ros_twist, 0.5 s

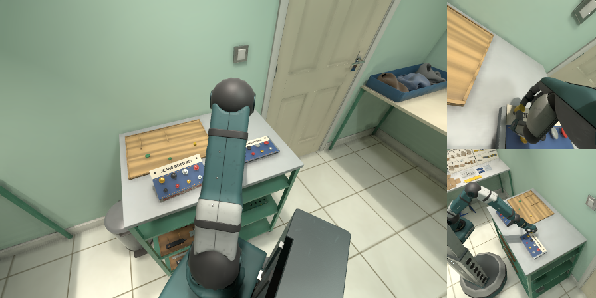R 288 -549 33, 0 0 -100, 36 -93 0, 4, tips 18 33 106, 18 59 108, 6 45 63. Base. Head -60 46. Camera -20 103 748, 35 -60 -72, -87 -50 0

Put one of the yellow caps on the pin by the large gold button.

twist: {linear: {x: 0.000, y: 0.000, z: -0.008}, angular: {x: 0.00, y: 0.00, z: 0.00}}
gripper: {position: 0.000}
thumb: {thumb_x: 0.000, thumb_y: 0.000, thumb_z: 0.000}
index: {index_x: 0.000, index_y: 0.000, index_z: 0.000}
middle: {middle_x: 0.000, middle_y: 0.000, middle_z: 0.000}
cmd_vel: {linear: {x: 0.000, y: 0.000}, angular: {z: 0.000}}
head: {pan: 0.00, tilt: 0.00}
